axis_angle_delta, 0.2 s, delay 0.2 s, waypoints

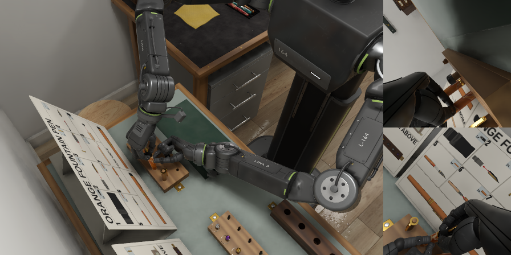R 572 -109 107, -12 5 -99, 98 16 -11, 6, tips 12 31 103, 19 49 105, 5 50 105, -8 33 51, -18 33 46. L 555 -103 69, 96 -25 -14, 26 97 0, 0, tips 13 -35 103, 14 -46 105, 6 -37 55, -9 -35 49, -18 -35 44. Base. Camera 791 344 917, -37 -45 -81, -78 63 0

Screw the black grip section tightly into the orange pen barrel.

right position: 0.2 0.1 0.1; rotation: -0.10 0.04 -0.99 57.9; gripper: 0.0; thumb: 0.1 0.6 -0.2; index: 0.0 -0.5 -0.1; middle: 0.0 -0.6 -0.2; ring: 0.0 0.0 -0.3; little: 0.0 0.0 -0.2
left position: 0.5 0.1 -0.1; rotation: -0.21 -0.11 0.97 0.3; thumb: 0.1 -0.3 -0.1; index: 0.1 0.6 -0.2; middle: 0.0 0.0 0.0; ring: 0.1 0.0 0.0; little: 0.0 0.0 0.0
base: 0.0 0.0 0.0
